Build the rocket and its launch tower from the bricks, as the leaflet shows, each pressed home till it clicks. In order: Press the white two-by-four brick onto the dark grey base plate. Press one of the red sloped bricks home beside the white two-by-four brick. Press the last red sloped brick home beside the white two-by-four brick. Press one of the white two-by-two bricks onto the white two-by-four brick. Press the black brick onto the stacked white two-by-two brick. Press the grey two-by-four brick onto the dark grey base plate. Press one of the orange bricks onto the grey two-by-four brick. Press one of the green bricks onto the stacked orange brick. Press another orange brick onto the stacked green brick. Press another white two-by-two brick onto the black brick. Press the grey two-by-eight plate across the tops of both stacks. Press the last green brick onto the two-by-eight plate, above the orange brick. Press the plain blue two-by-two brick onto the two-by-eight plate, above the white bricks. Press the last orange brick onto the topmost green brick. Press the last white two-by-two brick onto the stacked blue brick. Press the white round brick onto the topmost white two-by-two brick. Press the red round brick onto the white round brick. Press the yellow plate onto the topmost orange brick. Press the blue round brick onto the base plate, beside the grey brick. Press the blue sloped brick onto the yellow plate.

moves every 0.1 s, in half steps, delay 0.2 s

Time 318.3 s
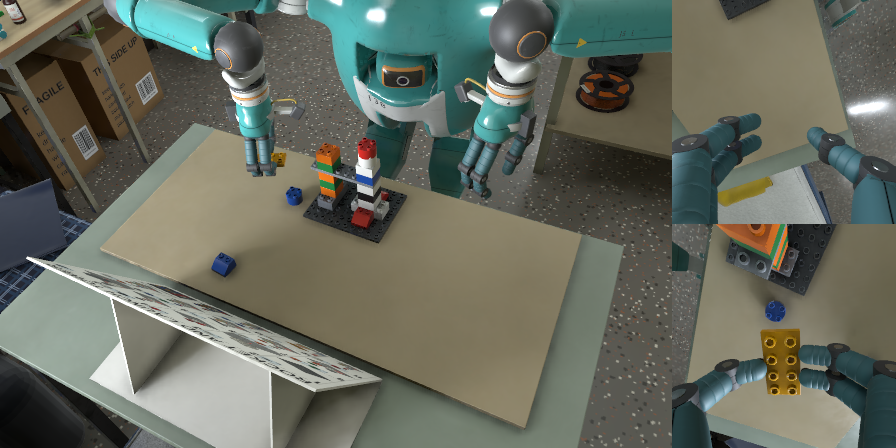C548 R451663434501600504492504400026t500477629i512520630m488520630e395608483 L540645396500600500579500561043t500531645i512471647m488471647e612597414

R541474505502528500500
R545486503502526500500
R551494502502526500500e525486473
R551498502502526500500
R551500504502524500500
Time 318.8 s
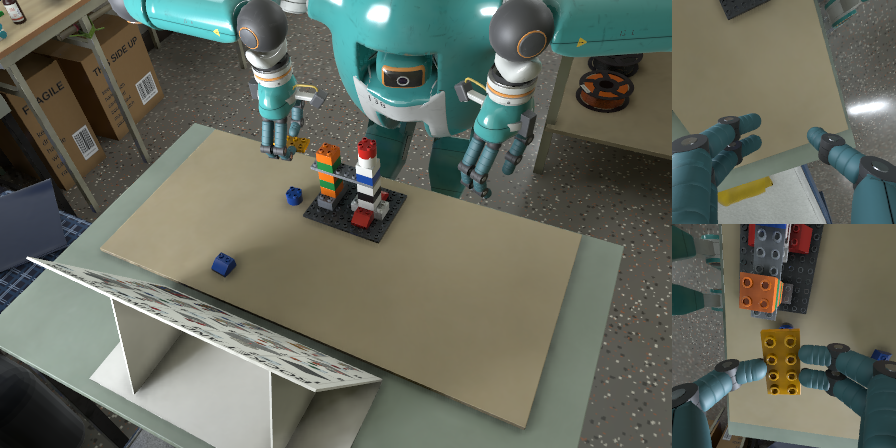C548 R462657435503600506467506406026t500477629i512520630m488520630e400604477 L540645396500600500579500561043t500531645i512471647m488471647e612597414

R547500502502516498500
R542500501500508498500
R532500502
R522500501500500500500
R512504501
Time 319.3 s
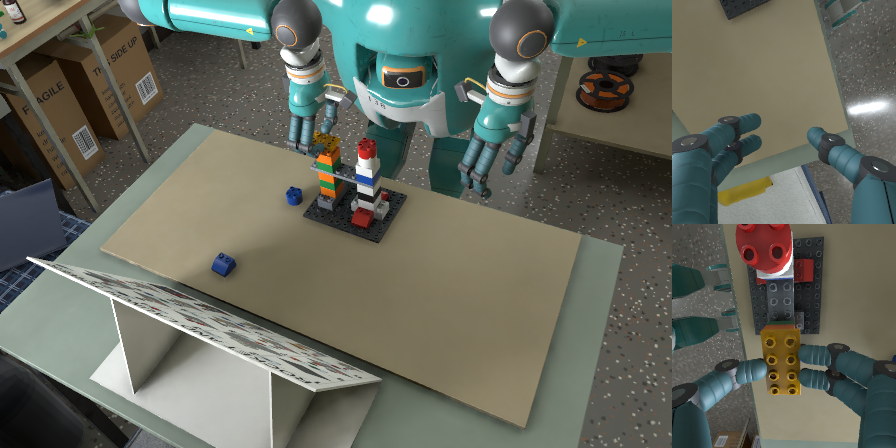C548 R475656436504600506453507412026t500477629i512520630m488520630e407601469 L540645396500600500579500561043t500531645i512471647m488471647e612598414

R502510500
R498512500
R498510500
R500506500
R500504500
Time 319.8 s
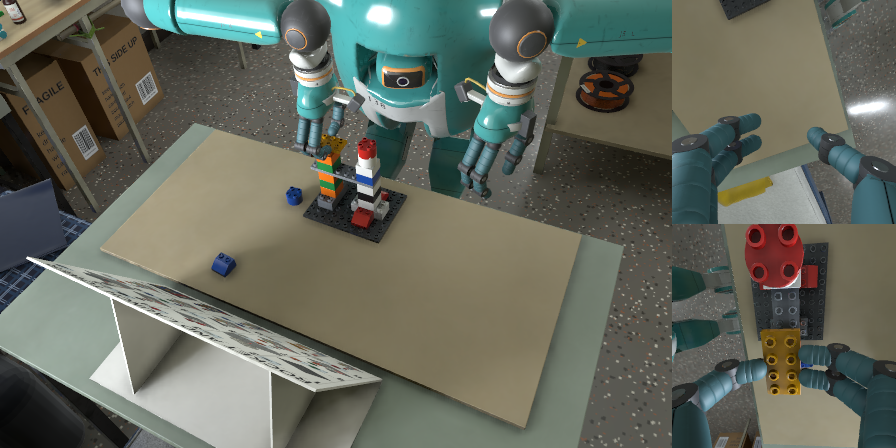C548 R477658436504600506453508412026t500477629i512520630m488520630e409602467 L540645396500600500579500561043t500531645i512471647m488471647e612598414

hold
hold
hold
R500502498500502500500
R498504498
hold
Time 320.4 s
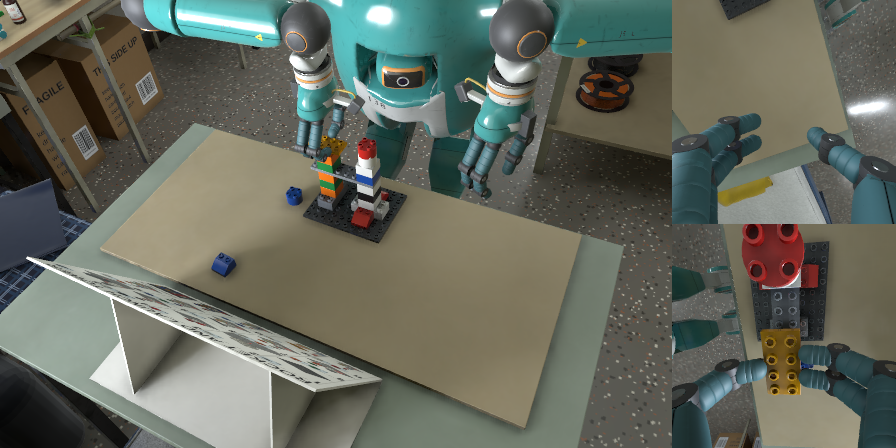C548 R477659436504600506453508412026t500477629i512520630m488520630e409603467 L540645396500600500579500561043t500531645i512471647m488471647e612598414

R500502500
R500504500
R500504500
R500502500
hold
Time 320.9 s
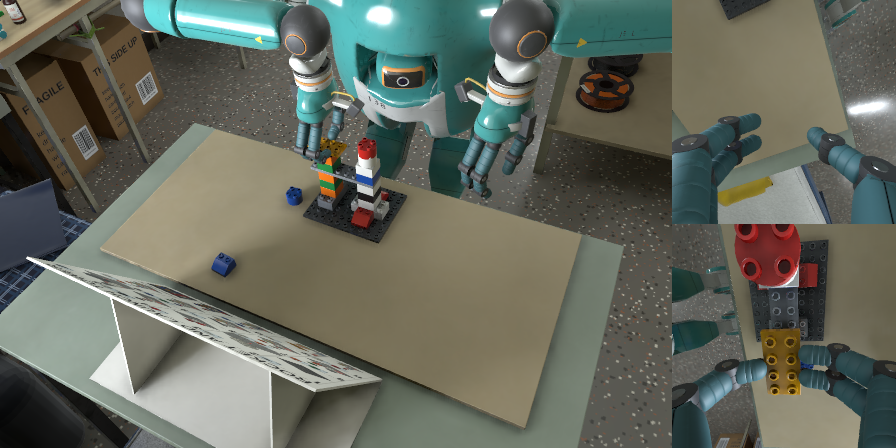C548 R476660436504600507452508413026t500477629i512520630m488520630e408603467 L540645396500600500579500561043t500531645i512471647m488471647e612598414

hold
R500504500t500505498i500496498m500496498
R500510500t500507498i500494498m500494498
R500514500t500508497m500494498
R500514500
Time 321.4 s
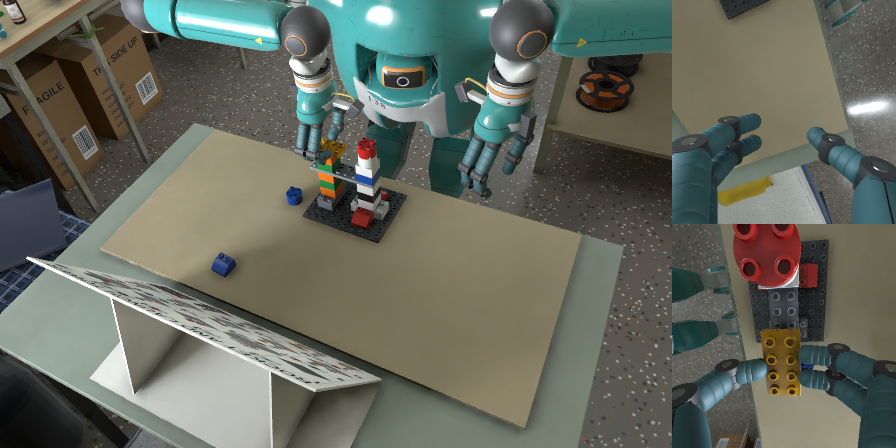C548 R477661436504600506452508413026t500477629i512520630m488520630e408603467 L540645396500600500579500561043t500531645i512471647m488471647e612598414

R500512500
R500512500
hold
R500514500
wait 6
R498508500t500504499i500498500m500497500
R498502500t500501500i500499500m500499500
R500500500500500502500t500498500i500501500m500501500
R500496500t500500499
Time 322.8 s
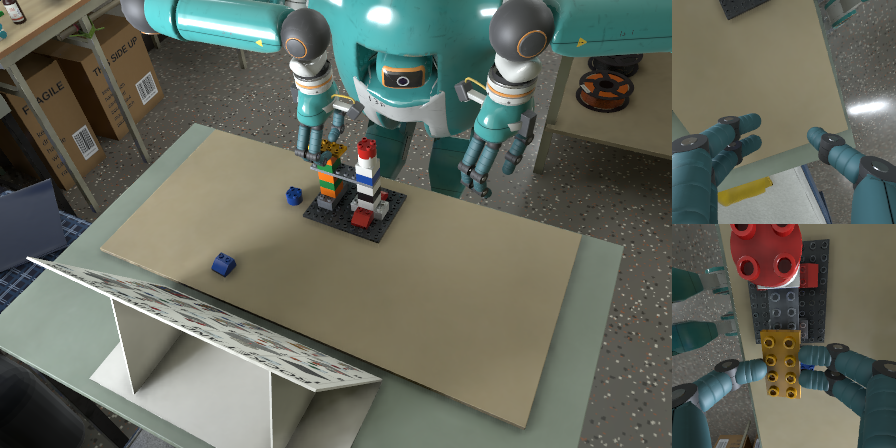C548 R477662436504600506452507412025t500477629i512519629m488519629e408604467 L540645397500600500579500561043t500531645i512471647m488471647e612598414

R500484502496500502500t500499499i500502500m500502500
R502470502494500503500t500497500i500503500m500503500
R504462501493500505500t500491501i500510500m500510500
R504462501493500505500t500492502i500509501m500510501
R502474502494498503500t500495501i500508501
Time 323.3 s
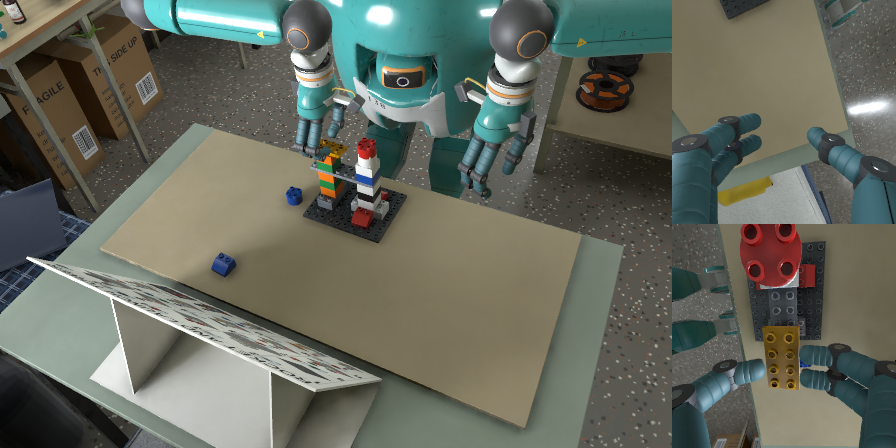C548 R477658436502600504452505412029t500475629i512521630m488521630e409602468 L540645396500600500579500561043t500531645i512471647m488471647e612598414

R500492500
hold
Rt500500499
hold
Rt500496505i500505505m500505505
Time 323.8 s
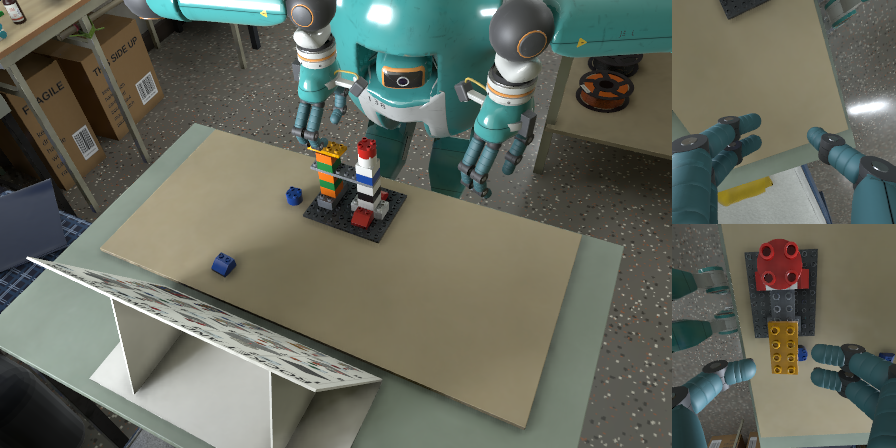C548 R477652436500600500453500412046t500468630i512531631m488531630e410598468 L540645396500600500579500561043t500531645i512471647m488471647e612598414

Rt500483515i500518514m500519514
Rt500468517i500533516m500533516
Rt500467511i500536510m500536510
Rt500477503
Rt500486499i500512500m500512500
hold
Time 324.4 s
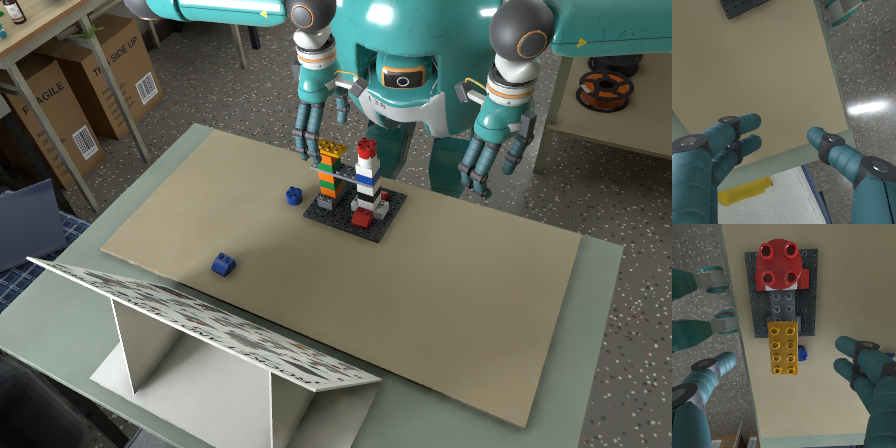C548 R477653436500600500453500412094t500445646i512556646m488556646e410598468 L540645396500600500579500561043t500531645i512471647m488471647e612598414

Rt500496499i500501500m500501500
Rt500504499i500495500m500495500
hold
R498500500m500496500
Rt500504500i500496500m500496500
Rt500504500i500496500m500496500
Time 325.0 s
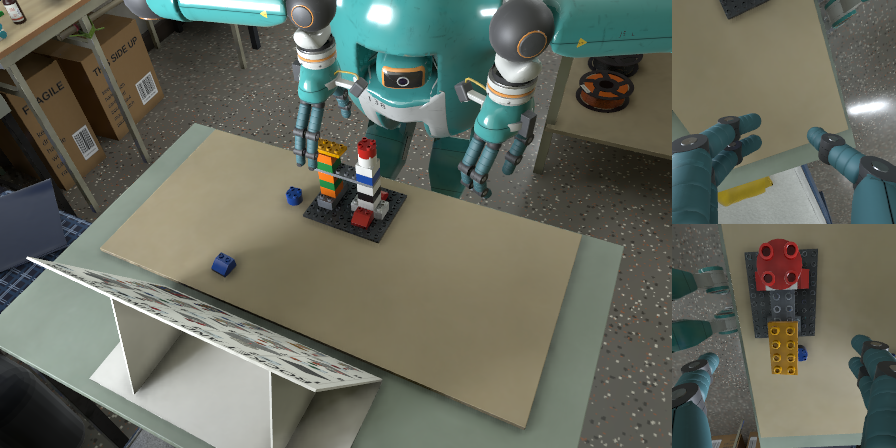C548 R477653436500600500453500412126t500428646i512571647m488571647e410598468 L540645396500600500579500561043t500531645i512471647m488471647e612598414

Ri500496500m500496500
Rt500503500i500496500m500496500
Rt500503500i500496500m500496500
Rt500503500i500496500m500496500
Rt500503500i500497500m500496500
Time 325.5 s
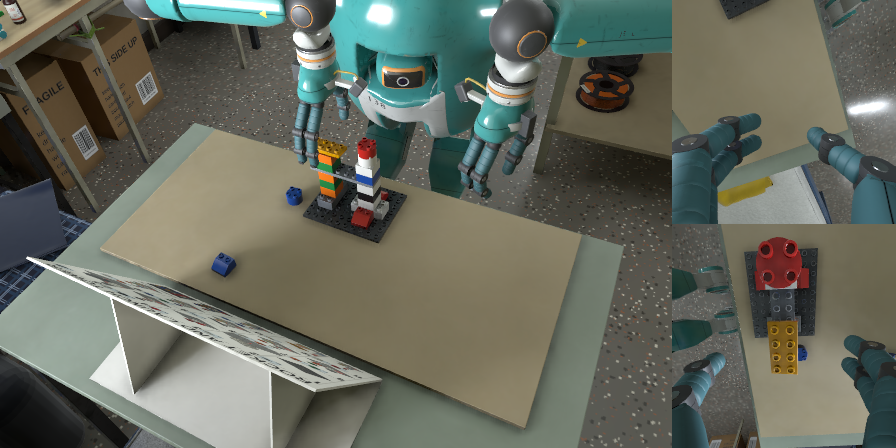C548 R477653436500600500453500412112t500435646i512564647m488563647e410598468 L540645396500600500579500561043t500531645i512471647m488471647e612598414

Rt500503500i500497500m500496500
Rt500503500i500497500m500496500
Rt500503500i500496500m500496500
Rt500503500m500496500
Rt500503500i500496500m500496500
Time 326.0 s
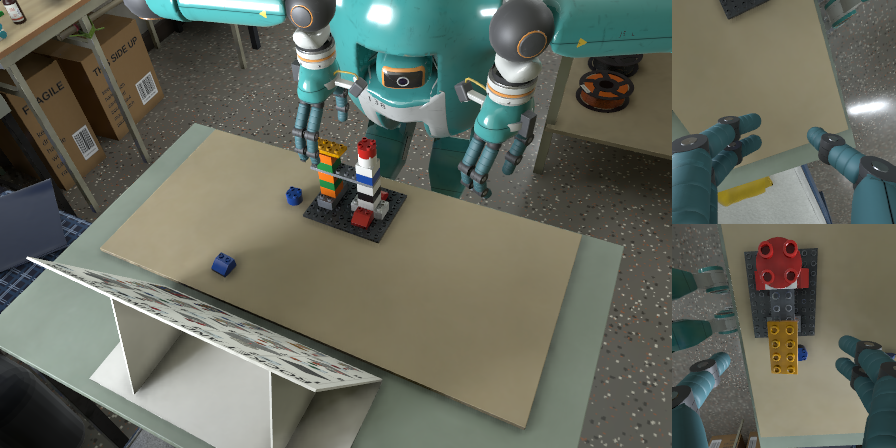C548 R477653436500600500453500412102t500440646i512559647m488558647e410598468 L540645396500600500579500561043t500531645i512471647m488471647e612598414

Rt500503500i500496500m500496500
Rt500503500m500496500
Rt500503500i500496500m500496500
Rt500503500i500496500m500496500
Rt500504500i500496500m500496500
Rt500504500i500496500m500496500
R500502500t500504500i500496500m500496500
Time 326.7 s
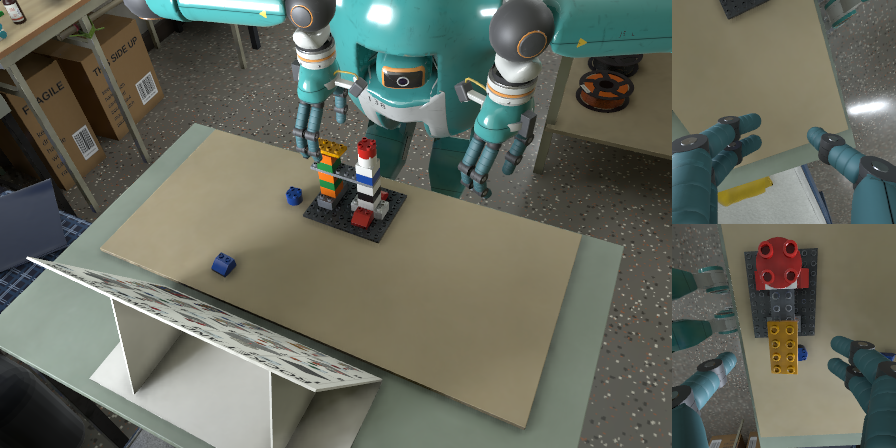C548 R477653436500600500453500412089t500445646i512552647m488550647e410598468 L540645396500600500579500561043t500531645i512471647m488471647e612598414

R500508500t500503500i500496500m500496500
R500510500t500503500i500496500m500495500
Rt500503500i500496500m500495500
Rt500504500i500496500m500495500
Rt500504500i500495500m500495500
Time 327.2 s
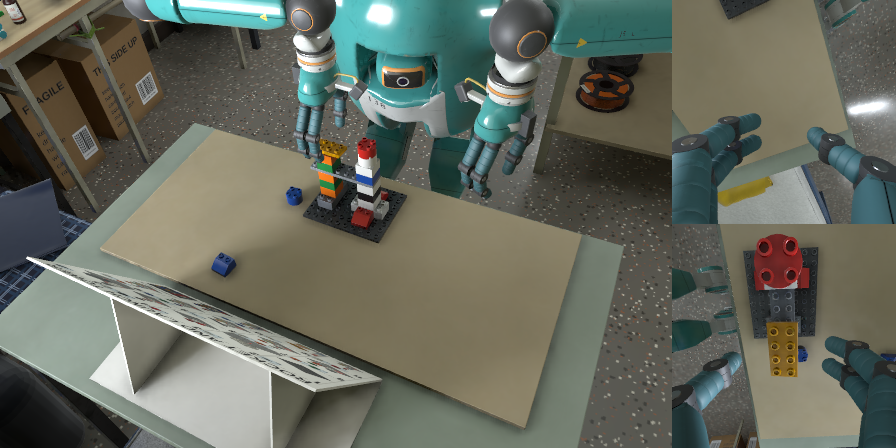C548 R477654436500600500453500412077t500451646i512546647m488544647e410599468 L540645396500600500579500561043t500531645i512471647m488471647e612598414

Rt500504500i500495500m500495500
Rt500503500i500495500m500495500
Rt500504500i500495500m500495500
Rt500504500i500495500m500495500
Rt500505500i500495500m500495500
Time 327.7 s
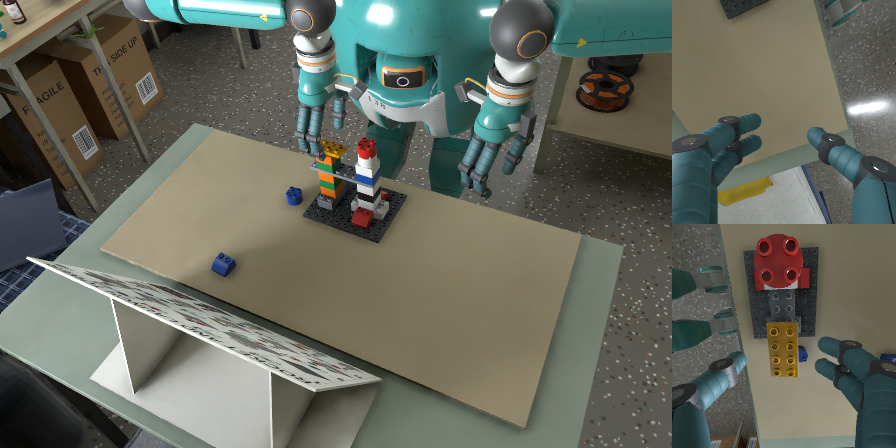C548 R477654436500600500453500412066t500456646i512539647m488537647e410599468 L540645396500600500579500561043t500531645i512471647m488471647e612598414

R500504500t500505500i500495500m500495500
R500510500t500505500i500495500m500495500
R500514500t500505500i500495500m500494500
R500514500t500505500i500494500m500494500
R500514500t500505500i500494500m500494500
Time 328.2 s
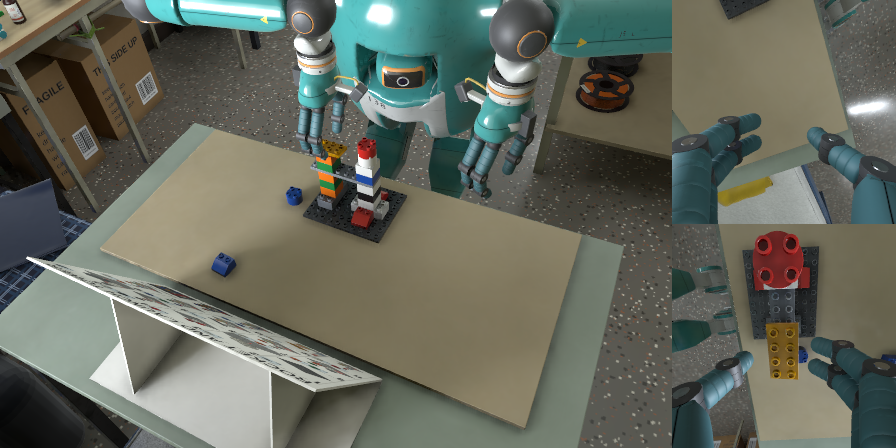C548 R477655436500600500453500412052t500463646i512533647m488530647e409600468 L540645396500600500579500561043t500531645i512471647m488471647e612598414

R500514500t500505500i500494500m500494500
R500514500t500505500i500494500m500494500
R500514500t500505500i500494500m500494500
R500514500t500506500i500494500m500499500
R500514500t500506500i500494500
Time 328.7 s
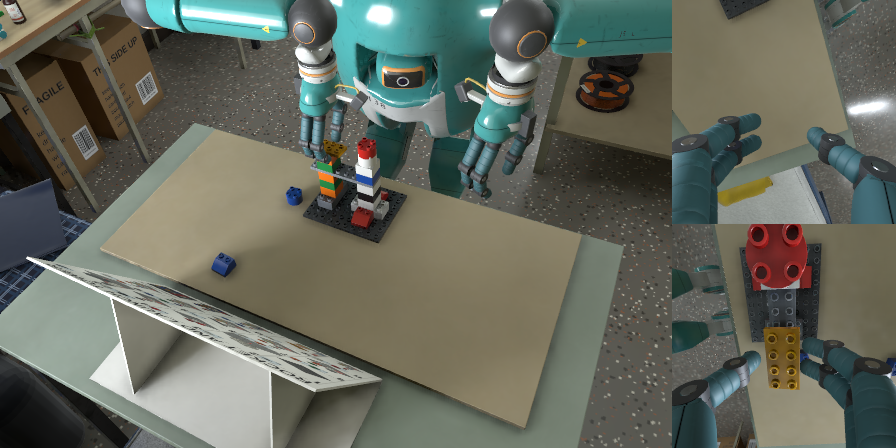C548 R477659436500600500453500412036t500470646i512524647m488522647e409602467 L540645396500600500579500561043t500531645i512471647m488471647e612598414

R500514500t500506500i500494500
R500512500t500503499i500497499m500497499
R500510500t500512496i500490496m500489497
Rt500522491i500482492m500481493
Rt500526488i500479491m500479492
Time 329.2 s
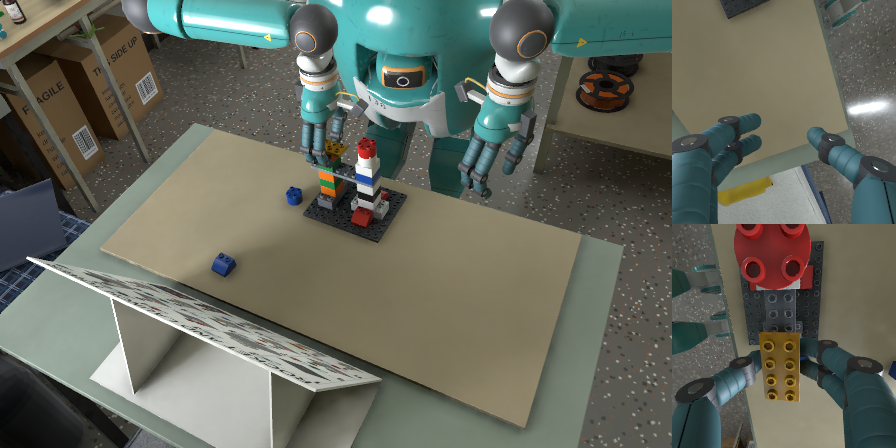C548 R477662436500600500453500412029t500475646i512520647m488520647e409604467 L540645396500600500579500561043t500531645i512471647m488471647e612598414

Rt500526489
Rt500524490i500481493m500482493
Rt500511497i500491498m500492498
Rt500499500i500501500m500501500
Rt500498500i500502500m500502500
Rt500497500i500503500m500503500
Rt500496500i500503500m500503500
Rt500491500i500510500m500511500
Rt500493500
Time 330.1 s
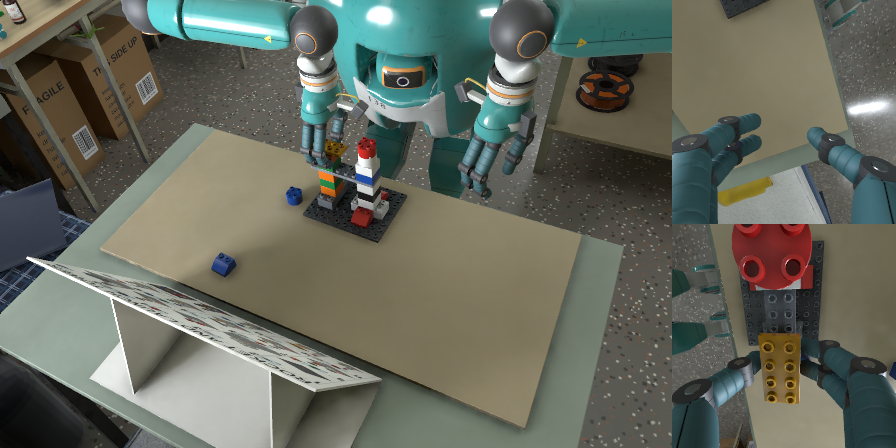C548 R477663436500600500453500412031t500473645i512521647m488521646e409604467 L540645396500600500579500561043t500531645i512471647m488471647e612598414

Rt500497500i500508500
hold
hold
hold
hold
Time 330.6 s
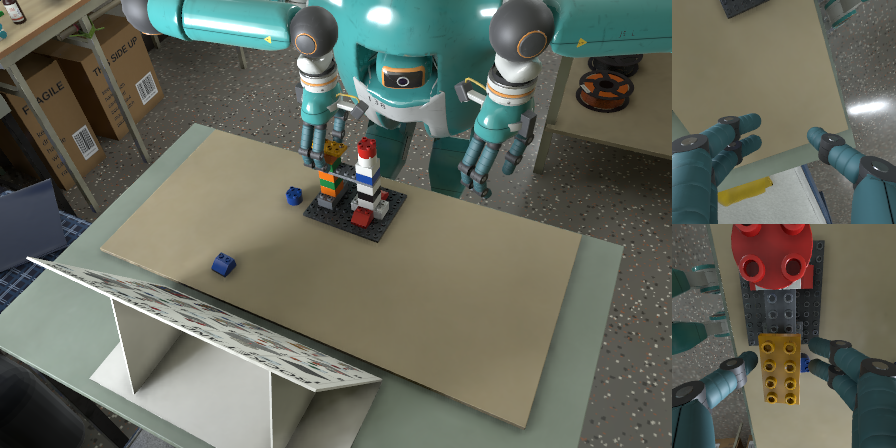C548 R477663436500600500453500412048t500466645i512531647m488531647e409604467 L540645396500600500579500561043t500531645i512471647m488471647e612598414

hold
R498492502
R498482502
R500474502
R502470502
R500468500
R498470500t500504500i500496500m500496500
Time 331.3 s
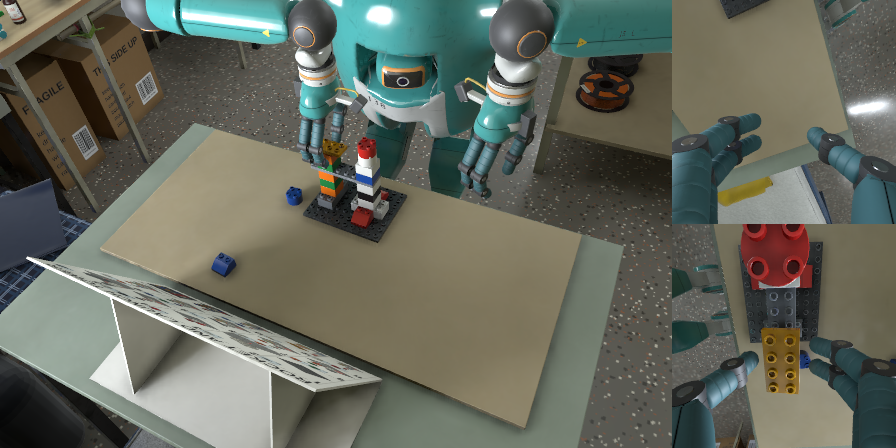C548 R477660436500600500453500412048t500467645i512532647m488532646e409602467 L540645396500600500579500561043t500531645i512471647m488471647e612598414

R498476500500502500500i500495500m500495500
R500486500500504500500t500504500i500495500
R500494500t500504500i500495500m500495500
Rt500504500i500495500m500495500
Rt500504500
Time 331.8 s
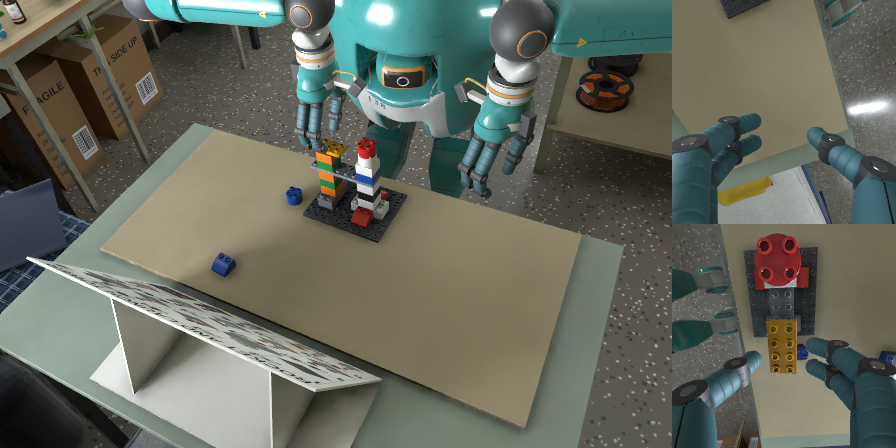C548 R477653436500600500452500412041t500470645i512529647m488528647e409599468 L540645396500600500579500561043t500531645i512471647m488471647e612598414

Rt500505499i500496499m500496499
Rt500502500i500497500m500497500
Rt500509500i500495500m500496500
Rt500508501m500496501
Rt500504500i500495500m500496500
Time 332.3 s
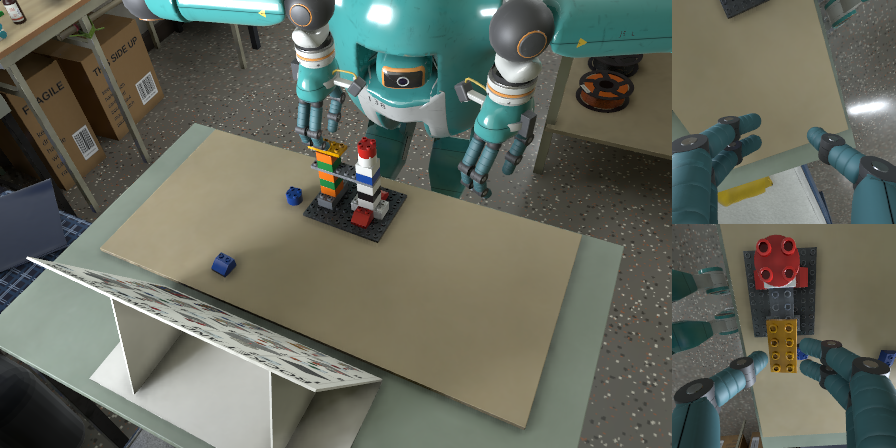C548 R477652436500600500451500413029t500476645i512522646m488522646e409599468 L540645396500600500579500561043t500531645i512471647m488471647e612598414

Rt500503500i500495500m500495500
Rt500503499i500498499m500498499
Rt500512496i500493497m500492497
Rt500501500i500498500m500497500
Rt500503499i500497500m500497500
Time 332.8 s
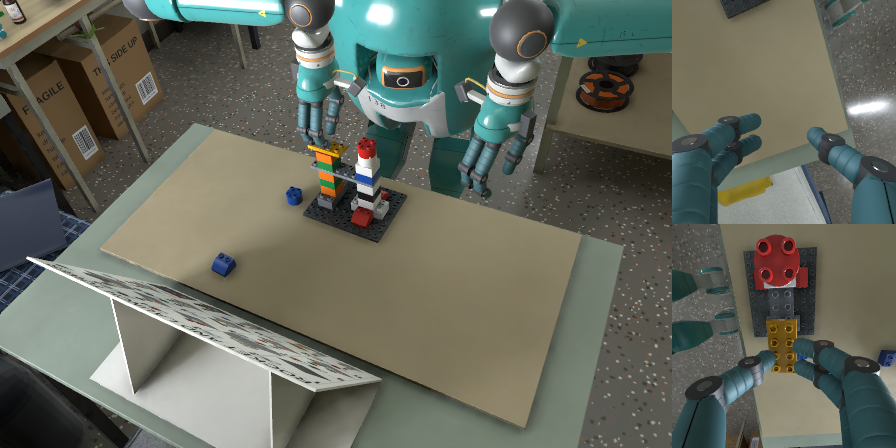C548 R477652436500600500451500413015t500484645i512516646m488517646e409599468 L540645396500600500579500561043t500531645i512471647m488471647e612598414

Rt500498503i500501502m500501502
Rt500501502i500497501m500497501
Rt500501500i500499500m500499500
Rt500510495i500491497m500491497
Rt500503499i500498499m500498499
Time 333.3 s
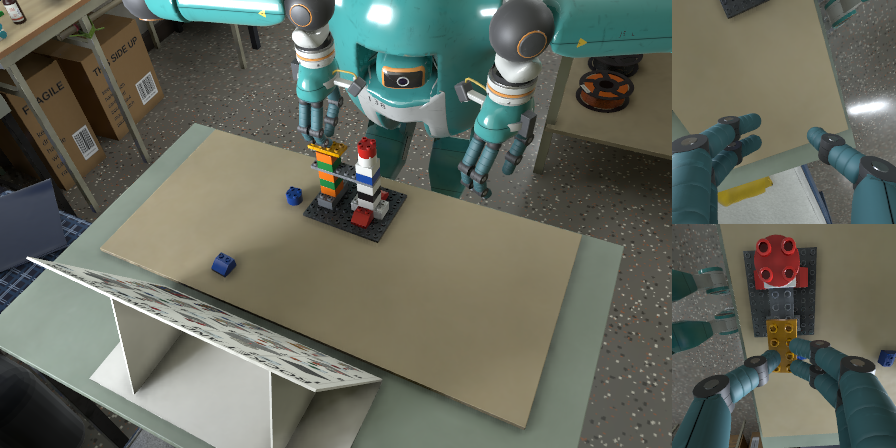C548 R477652436500600500451500413007t500488646i512512647m488513647e409599468 L540645396500600500579500561043t500531645i512471647m488471647e612598414

Rt500506498i500495498m500495498
Rt500507497i500494498m500494498
Rt500495502i500502502m500502502
hold
hold
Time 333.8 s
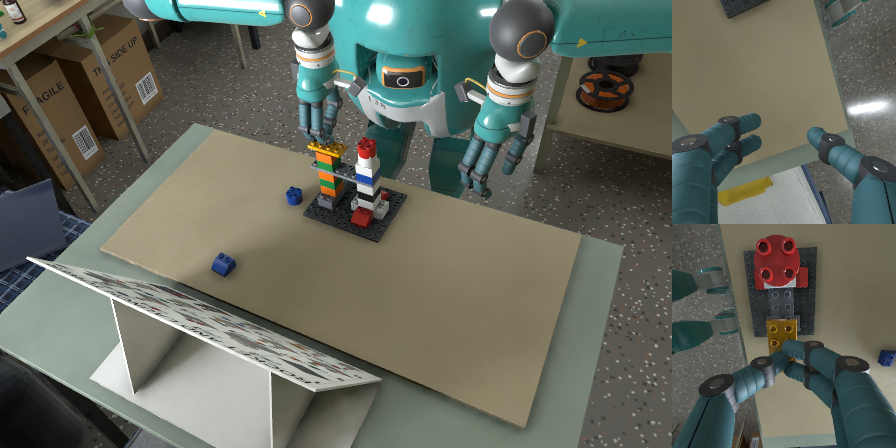C548 R477652436500600500451500413000t500496642i512506644m488506644e409599468 L540645396500600500579500561043t500531645i512471647m488471647e612598414

R500504500
R502506498
R502506498
R500504500
hold
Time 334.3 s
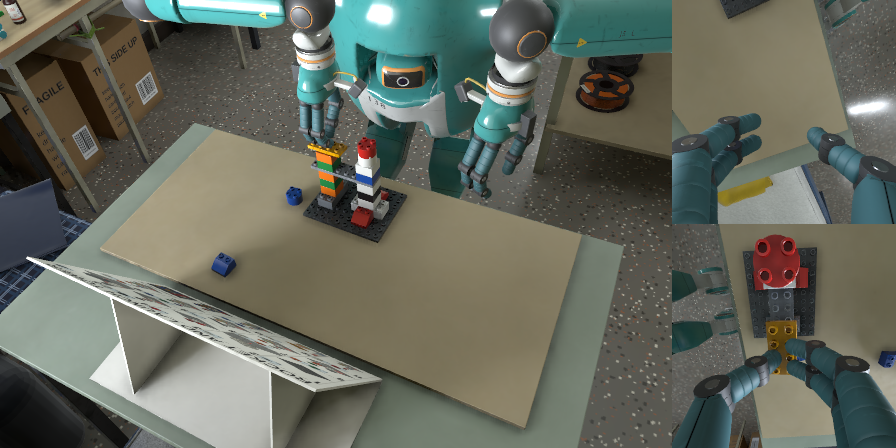C548 R477653436500600500451500413004t500489645i512510647m488510647e409599468 L540645396500600500579500561043t500531645i512471647m488471647e612598414

hold
hold
R500504500
R500510500
R500514500
R500516500
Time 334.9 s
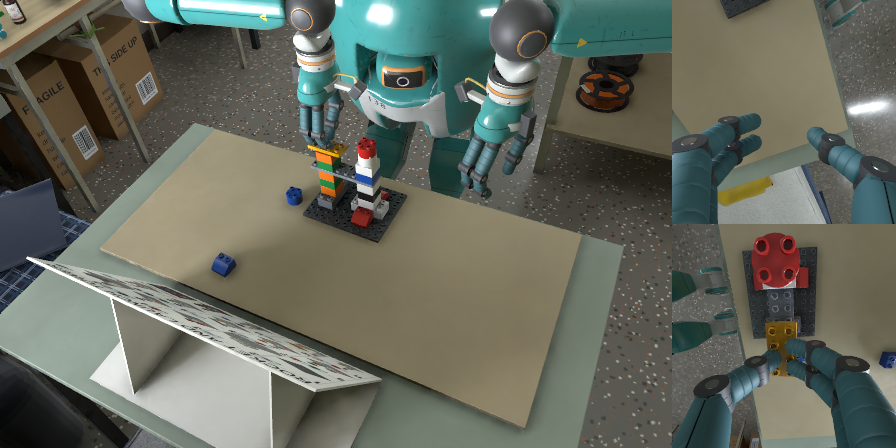C548 R477654436500600500451500413004t500489645i512510647m488510647e409600468 L540645396500600500579500561043t500531645i512471647m488471647e612598414

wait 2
R500512500
Rt500500501i500501500
R500514502
hold
R500514500t500499501m500501500
hold
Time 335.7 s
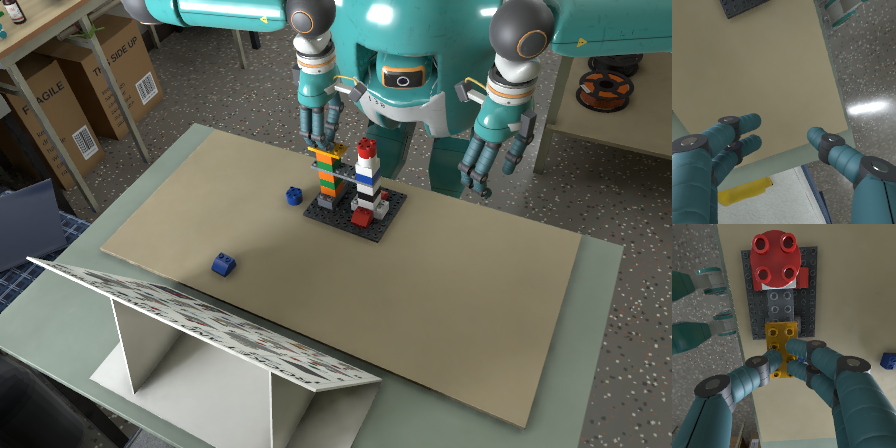C548 R477655436500600499451500413003t500490645i512510646m488510646e409600468 L540645397500600500579500561043t500531645i512471647m488471647e612598414

Rt500498501
Rm500500501
Ri500500501
Rt500497502
hold
R500512500
R500508500
R500506500
R500504500t500497501
R500500500
R502496500t500496501
R502494500t500497501
R500490500t500501500
R498488500t500502499i500500499
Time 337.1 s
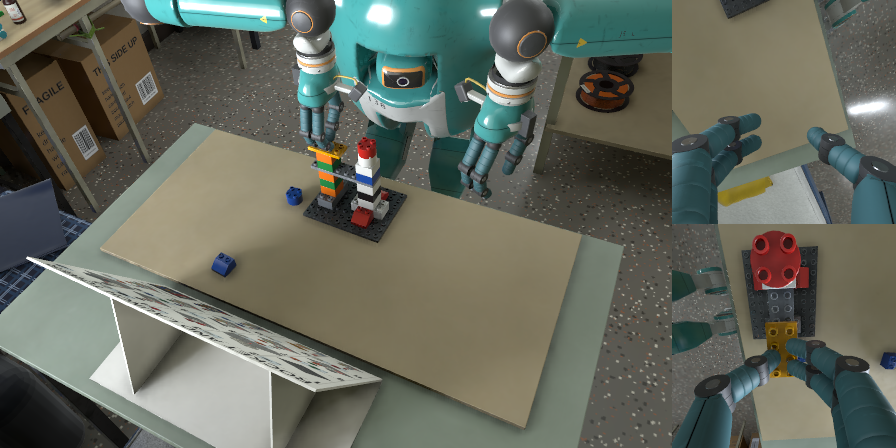C548 R477655436500600500451500413006t500488646i512510647m488510647e409600468 L540645396500600500579500561043t500531645i512471647m488471647e612598414

R500486500
R500488500
hold
R500498500
hold
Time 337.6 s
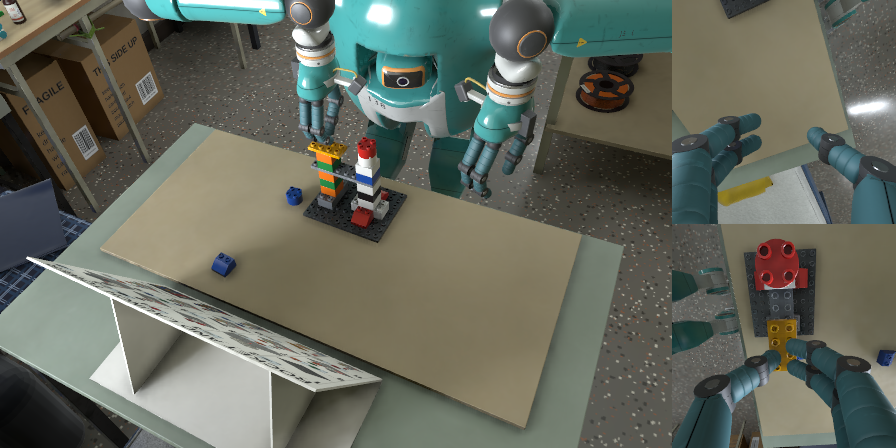C548 R477652436500600500451500413005t500488646i512510646m488510647e410599468 L540645396500600500579500561043t500531645i512471647m488471647e612598414

hold
R483498490
R465496478t500499500i500501500
R452498468500496500500
R449502460500490502500t500496500i500504500m500504499
R451504460499482504500
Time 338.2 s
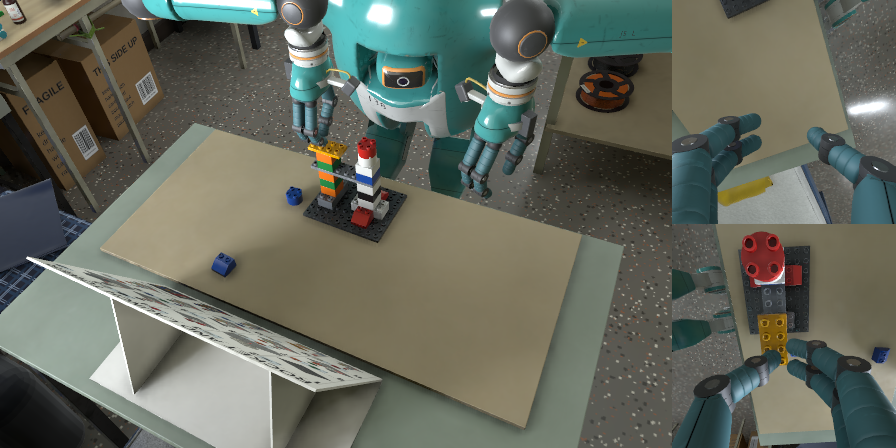C548 R473651434500600500451500413005t500488645i512510646m488510647e408599470 L540645396500600500579500561043t500531645i512471647m488471647e612598414

R457506465497472506500t500497500i500504501m500504500
R460504467497468508500t500495500i500505500m500506500
R460502467497468508500
R462506466497468506500t500493500i500507500m500507500
R462510468497468506500t500497500i500504500m500504500
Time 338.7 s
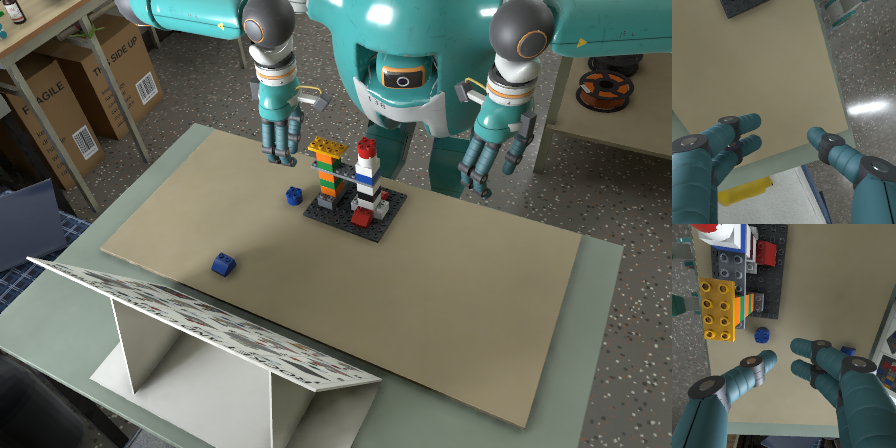C548 R461651424497600499467498406012t500485646i512514647m488514646e405603471 L540645396500600500579500561043t500531645i512471647m488471647e612598414

R462518470497468508500t500493500i500508500m500508500
R464526472495468509500t500496500i500504500m500504500
R467532476497468506500t500492500i500508500m500508500e491510507
R467534476497468506500t500496500i500504500m500503500
R469534474497468506500t500494500i500507500m500506500
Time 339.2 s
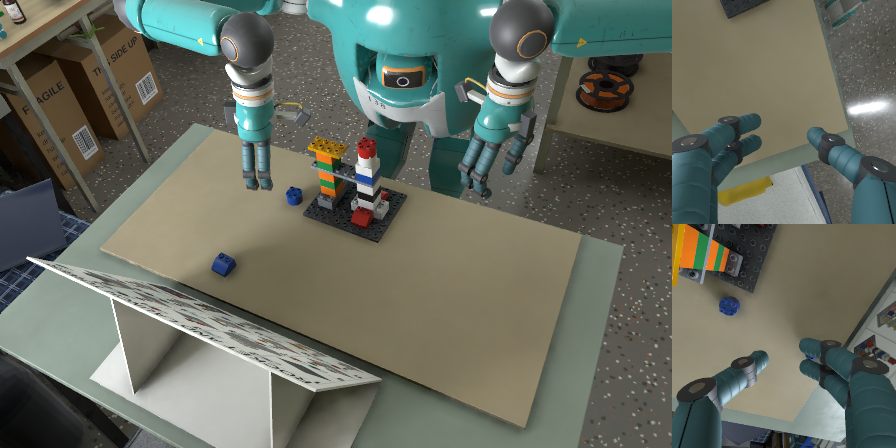C548 R449655415491599493500494400031t500476646i512523646m488523646e403606472 L540645396500600500579500561043t500531645i512471647m488471647e612598414

R469534474497468506500i500504500
R467534476497466506500
R465534478497468508500m500502500
R467534476495468509500
R467534476497468506500
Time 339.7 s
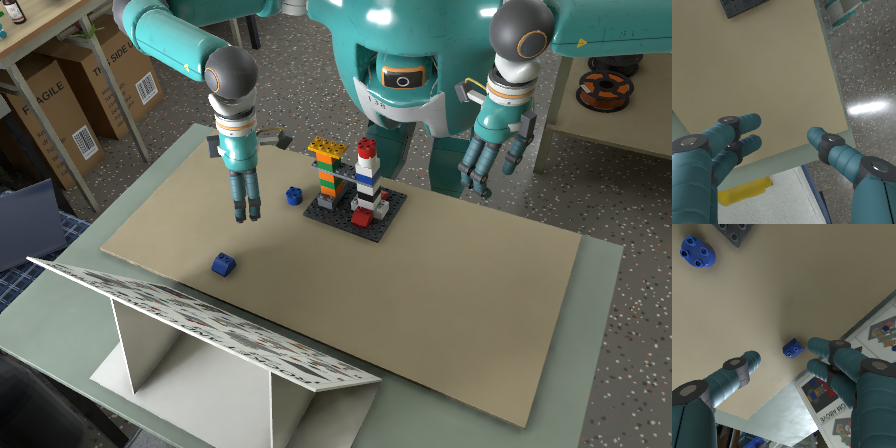C548 R440665408488598488532492406044t500469646i512530647m488530647e401611473 L540645396500600500579500561043t500531645i512471647m488471647e612598414

R469534476497468506500
R469534476497468506500
R473536477497474506500
R477538481497480504500
R484536486498488502500
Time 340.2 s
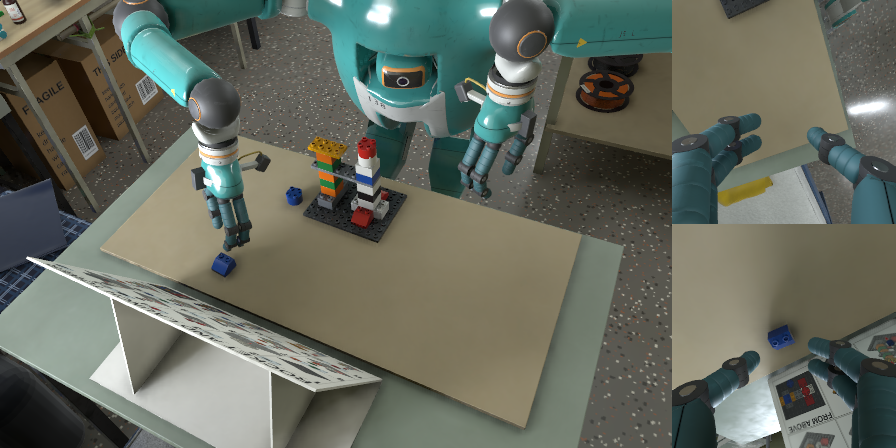C548 R431674401486597481559493420045t500468646i512530647m488531647e399616475 L540645396500600500579500561043t500531645i512471647m488471647e612598414

R489532491
R497518494
hold
R500500500
hold
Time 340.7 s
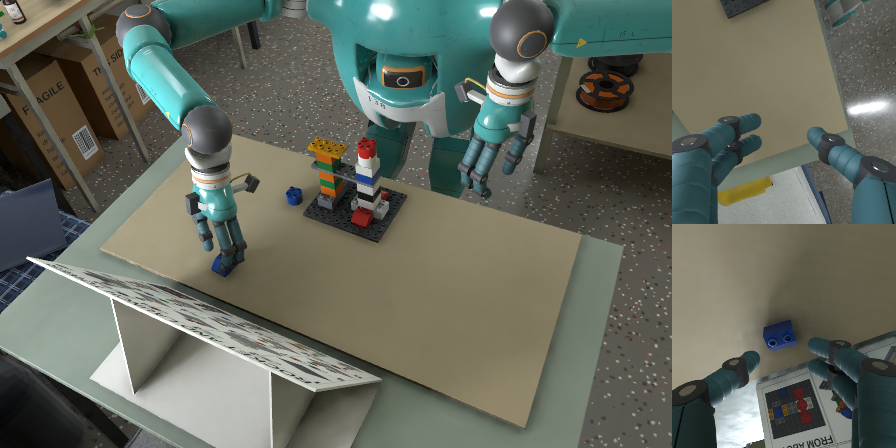C548 R427683397486597478567493426045t500468646i512530647m488531647e398621475 L540645396500600500579500561043t500531645i512471647m488471647e612598414

L496500502
L483498510
L466496518
L449494526
L438492534
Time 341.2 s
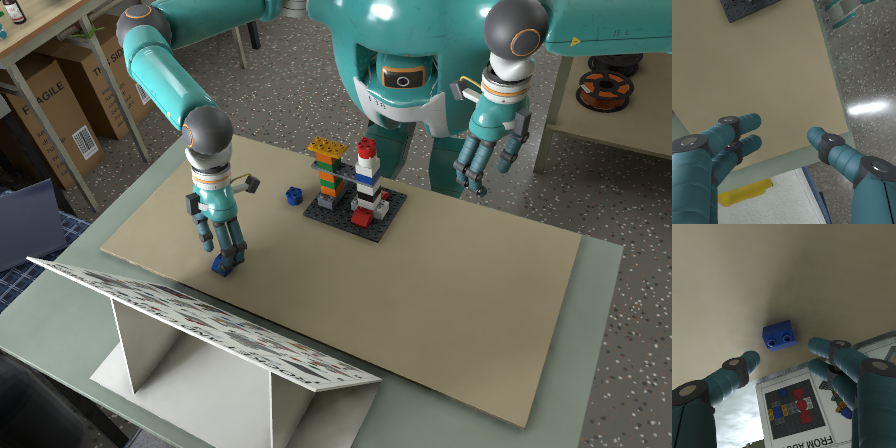C548 R427683397486597478567493426045t500468646i512530647m488531647e398621475 L538645398500600500579500561043t500531645i512471647m488471647e611597413

L430492539498498498500
L426492539496494497500
L426492539494494497500
L425492542493494495500
L425494542495494495500e411474495
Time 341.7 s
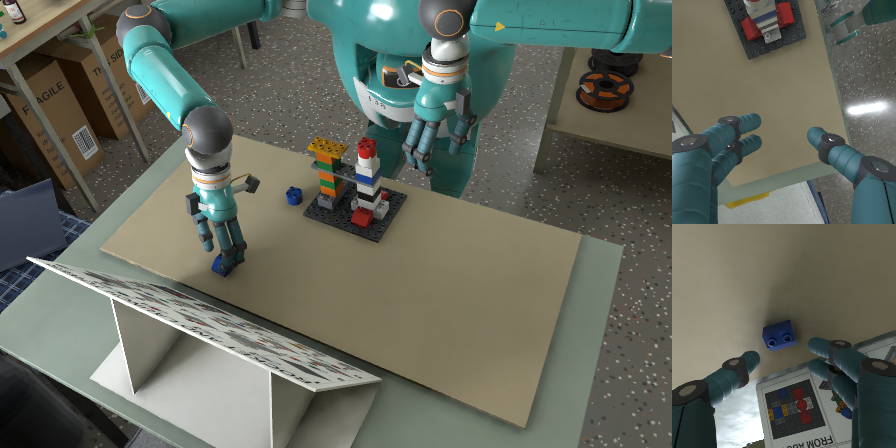C548 R427683397486597478567493426045t500468646i512530647m488531647e398621475 L520643408502600498578500563043t500531645i512471647m488471647e595594407

Re500492500 L424496540496494497500
L424498538496494497500
L424502540496494497500
L422504538494494497500
L422502536494494497500
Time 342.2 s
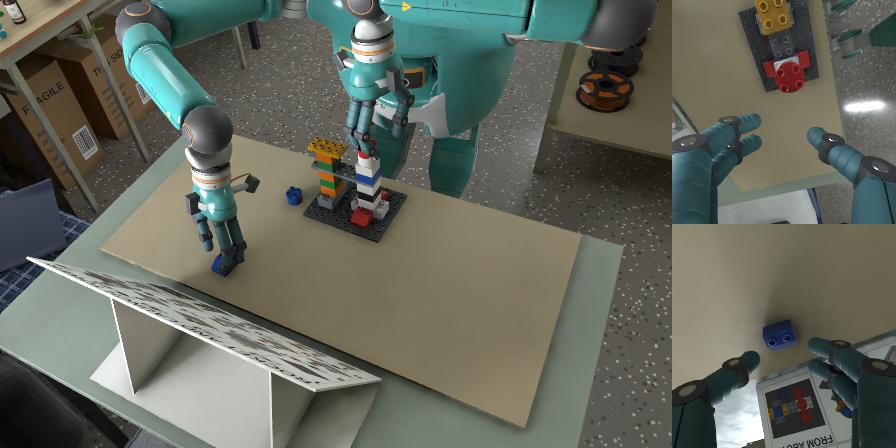C548 R427683397486597478567493426045t500468646i512530647m488531647e398620475 L499642419507599493574499567043t500531645i512471647m488471647e570589406

L422502536493494495500
L422502538495494495500e410490535
L422506538496496497500
L422512538496496499500
L422518538
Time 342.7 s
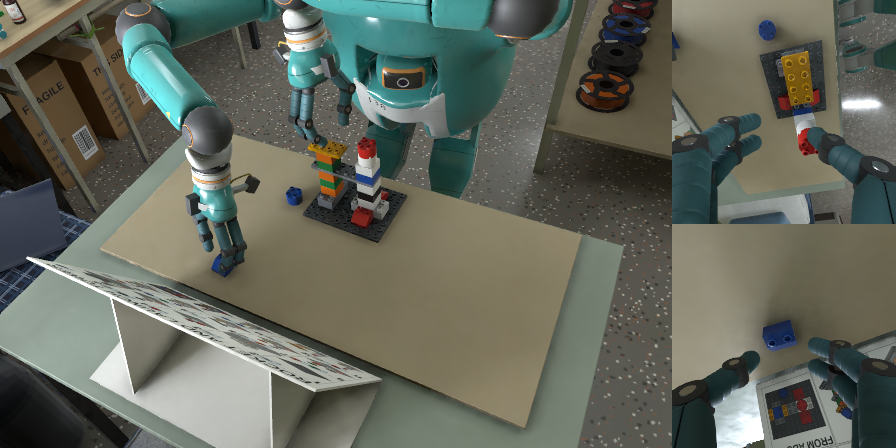C548 R427683397486597478567493426045t500468646i512530647m488531647e398620474 L477643429513598489570499571043t500531645i512471647m488471647e543586412

L424524538498500500500
L435538532e438520536
L452552522
L475568509
L494582501
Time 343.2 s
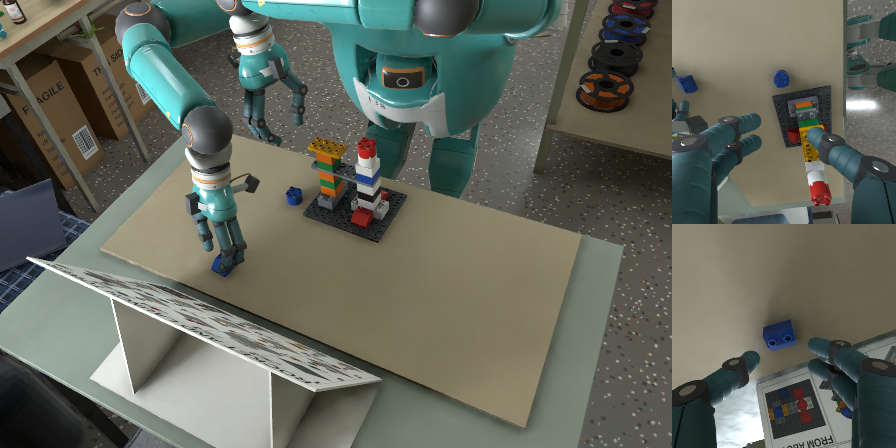C548 R427683397486597478567493426045t500468646i512530647m488531647e398620475 L459649438515598487569499572043t500531645i512471647m488471647e522590423

L503586496e496538484
L505584495t500499500i500501500m500501500
L506576497m500500499
L508570497m500500499
L505554495m500499500
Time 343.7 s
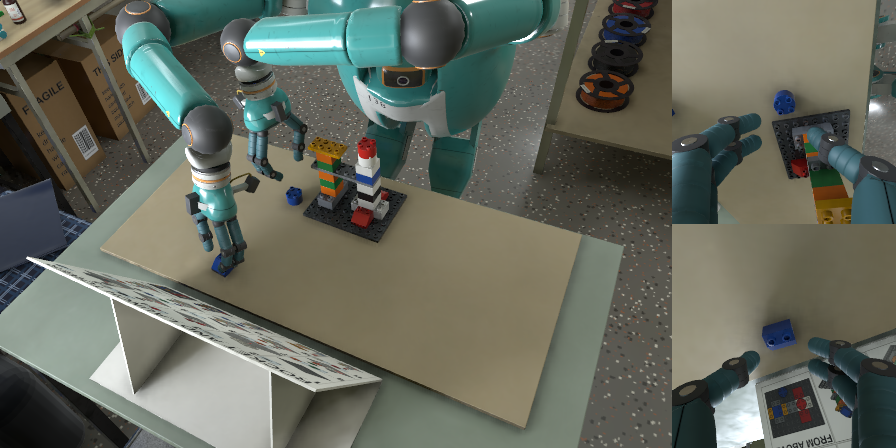C548 R427683397486597478567493426045t500468646i512530647m488531647e398619475 L456672438514598487569500572043t500531645i512471647m488471647e517601422

L506538497
L504520500e500504498
hold
Lm500501500
hold
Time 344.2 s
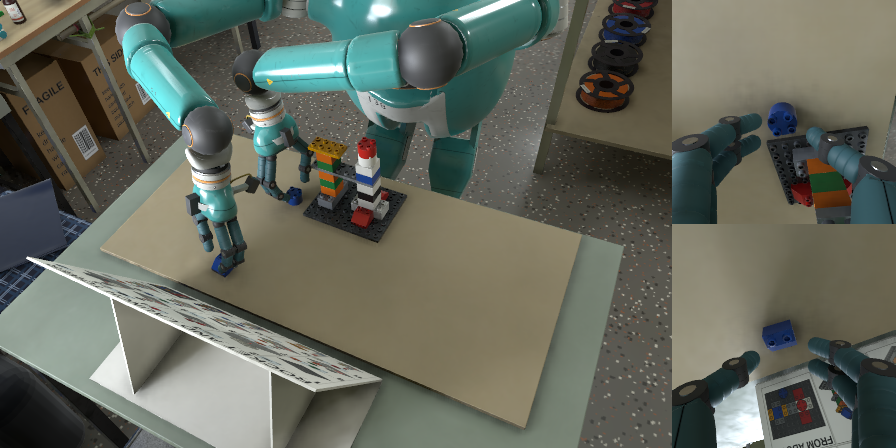C548 R427683397486597478567493426045t500468646i512530647m488531647e398620475 L458684438514598487569500572042t500530645i512471646m488470647e517607420

hold
L500504498
L500510500
L500514500t500496499i500503499m500503499
L502518500t500498500i500501500m500502500
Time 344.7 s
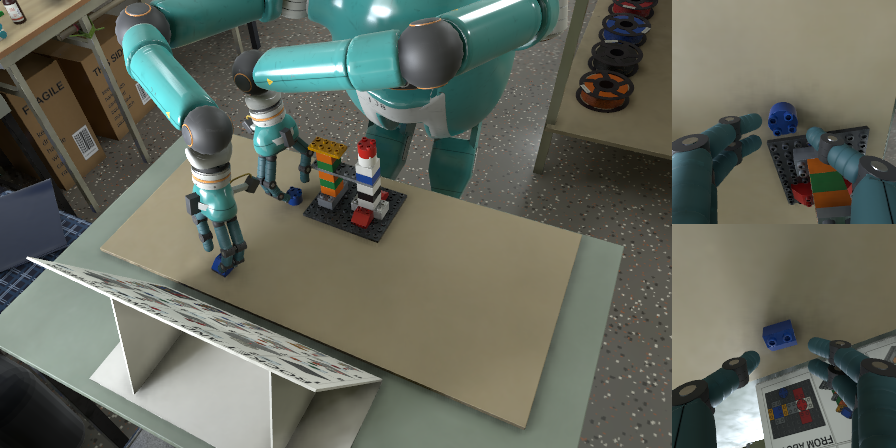C548 R427683397486597478567493426045t500468646i512530647m488531647e398620475 L458684438514598487569500572042t500530645i512471646m488471647e517607420

L500518500t500497500i500502500m500502500
L500518502t500501501i500499501m500499501
L500514502i500500501m500500501
L500510500t500501500
Li500501500m500501500
